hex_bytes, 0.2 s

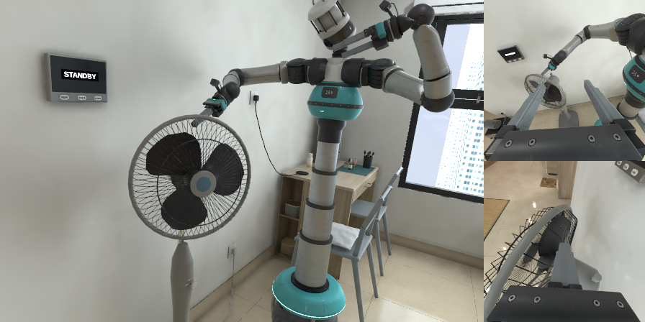R -161 124 1127, -52 56 -64, -78 -1 63, 0. L 313 -153 1057, -77 40 51, 59 12 80, 80. Camera 1310, 2 22 98, 100 -7 0

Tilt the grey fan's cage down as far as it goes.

7E373987B800800800FFF800800800800800800000
